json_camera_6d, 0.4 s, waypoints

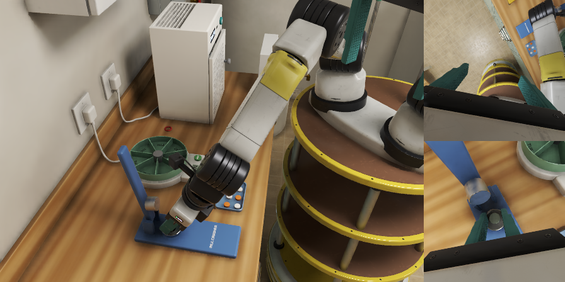R -95 187 834, -44 52 73, 45 -58 68, 30. L 245 -101 511, 1 77 64, -55 -53 64, 110. Camera 716, -1 -77 -64
{"right": {"position": [-0.095, 0.187, 0.834], "rotation": [-0.778, -0.628, -0.022, 0.446, -0.577, 0.684], "gripper": 0.030}, "left": {"position": [0.245, -0.101, 0.511], "rotation": [-0.833, 0.360, -0.420, -0.553, -0.530, 0.643], "gripper": 0.110}}

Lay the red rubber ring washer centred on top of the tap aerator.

{"right": {"position": [-0.074, 0.141, 0.848], "rotation": [-0.738, -0.669, 0.094, 0.547, -0.510, 0.663], "gripper": 0.030}, "left": {"position": [0.245, -0.101, 0.511], "rotation": [-0.833, 0.359, -0.421, -0.553, -0.529, 0.643], "gripper": 0.110}}
